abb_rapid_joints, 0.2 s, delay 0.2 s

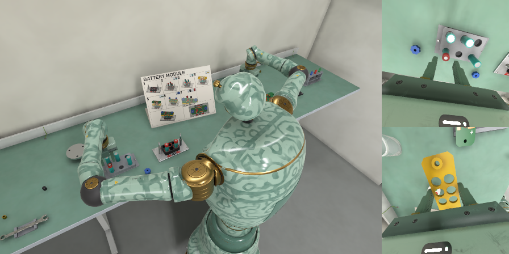R joints 121 84 -114 84 -123 109 -122, 419 -578 148, 0 0 -100, -100 4 0, 58. L joints 92 56 -87 89 121 -107 52, 525 354 105, 0 0 -100, -25 -97 0, 38. Torso joints 315. Base. Camera -180 536 966, 49 -51 -71, -70 -71 2
T_ROB_R: MoveAbsJ [121.3,83.7,-113.9,84.5,-122.5,108.7,-122.1], vmax, fine, tool0;
T_ROB_R: g_MoveTo 57.6;
T_ROB_L: MoveAbsJ [91.9,56.0,-86.8,88.8,120.6,-107.1,52.1], vmax, fine, tool0;
T_ROB_L: g_MoveTo 37.8;
Set_torso [314.9];
Set_base [0.0,0.0,0.0];

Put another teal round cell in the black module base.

T_ROB_R: MoveAbsJ [121.3,83.8,-113.9,84.5,-122.5,108.8,-122.2], vmax, fine, tool0;
T_ROB_R: g_MoveTo 47.5;
T_ROB_L: MoveAbsJ [87.8,55.3,-86.6,87.7,116.2,-102.5,49.7], vmax, fine, tool0;
Set_base [0.2,0.2,0.0];
